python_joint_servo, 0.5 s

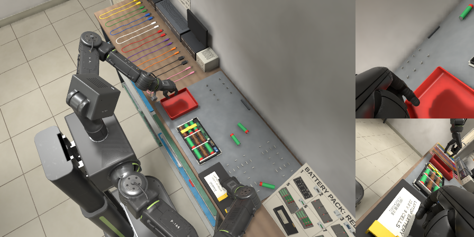R joints 79 76 -102 102 129 -57 -87, 405 -287 66, -1 10 -100, -4 99 10, 15, tips 14 20 91, 14 59 91, 6 36 62, -8 33 56, -18 33 50. L joints 98 75 -124 137 27 -55 80, 431 242 102, 10 -1 -99, -99 10 -10, 12, tips 13 -22 105, 13 -57 106, 6 -37 62, -8 -34 55, -18 -33 50. Torso joints 711. Base. Camera 103 -617 1370, 19 49 -85, 88 -47 -7
right.servo_j([1.373, 1.320, -1.778, 1.777, 2.246, -1.000, -1.511])
right.gripper.move(0.015)
right.move_thumb(0.014, 0.020, 0.091)
right.move_index(0.014, 0.059, 0.091)
right.move_middle(0.006, 0.036, 0.062)
right.move_ring(-0.008, 0.033, 0.056)
right.move_little(-0.018, 0.033, 0.050)
left.servo_j([1.715, 1.311, -2.156, 2.393, 0.473, -0.965, 1.393])
left.gripper.move(0.012)
left.move_thumb(0.013, -0.022, 0.105)
left.move_index(0.013, -0.057, 0.106)
left.move_middle(0.006, -0.037, 0.062)
left.move_ring(-0.008, -0.034, 0.055)
left.move_little(-0.018, -0.033, 0.050)
torso.move(0.711)
base.move(0.000, 0.000, 0.000)

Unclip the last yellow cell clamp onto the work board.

right.servo_j([1.469, 1.057, -1.848, 1.962, 2.014, -0.751, -1.021])
right.gripper.move(0.016)
right.move_thumb(0.014, 0.019, 0.090)
right.move_middle(0.006, 0.036, 0.061)
right.move_ring(-0.008, 0.033, 0.055)
left.servo_j([1.717, 1.312, -2.155, 2.395, 0.477, -0.967, 1.390])
left.move_thumb(0.012, -0.022, 0.105)
torso.move(0.710)
